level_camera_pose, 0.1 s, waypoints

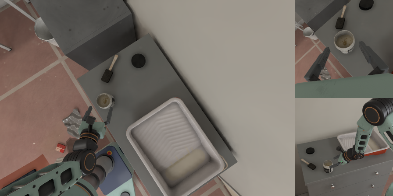R -206 618 -5, 3 69 72, 100 0 -5, 80. Camera 719, 0 100 8, 100 0 0
R448654249503569572600500495080

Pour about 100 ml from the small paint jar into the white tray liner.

R448654249504568573600500495080
